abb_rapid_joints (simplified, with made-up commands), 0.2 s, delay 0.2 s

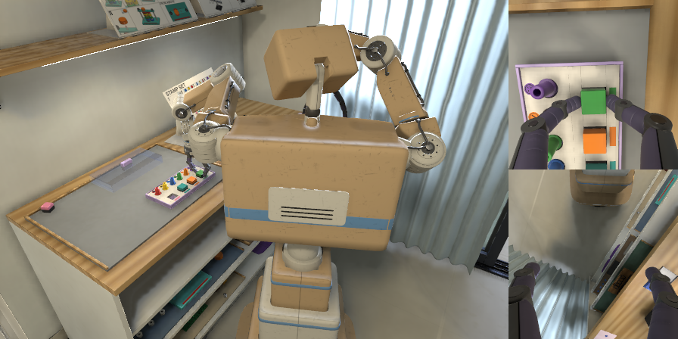R joints 139 -15 -121 57 -85 60 61, 406 -51 1081, 0 0 -100, 0 100 0, 126, tips 0 -74 146, 0 74 147. L joints 111 -6 120 111 63 -1 -126, 367 428 820, 16 -7 -98, -41 -91 0, 27, tips 0 22 146, 0 -21 146. Torso joints 433. Base. Camera -800 24 1600, 83 13 -54, 14 -99 -2
T_ROB_R: MoveAbsJ [139.0,-15.0,-120.6,56.7,-85.2,60.1,61.1], v10, fine, tool0;
T_ROB_R: g_MoveTo 126.1;
T_ROB_R: Set_thumb [0.0,-74.4,146.1];
T_ROB_R: Set_index [0.0,73.6,146.7];
T_ROB_L: MoveAbsJ [110.8,-5.5,120.3,110.9,63.2,-0.8,-126.4], v10, fine, tool0;
T_ROB_L: g_MoveTo 26.6;
T_ROB_L: Set_thumb [0.0,22.5,145.6];
T_ROB_L: Set_index [0.0,-20.8,146.2];
Set_torso [433.4];
Set_base [0.0,0.0,0.0];

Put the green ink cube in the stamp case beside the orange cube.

T_ROB_L: MoveAbsJ [111.1,-5.7,120.0,111.3,63.4,-0.6,-126.6], v20, fine, tool0;
T_ROB_L: g_MoveTo 31.9;
T_ROB_L: Set_thumb [0.0,25.4,145.6];
T_ROB_L: Set_index [0.0,-23.2,146.2];
Set_base [-0.2,0.1,0.0];
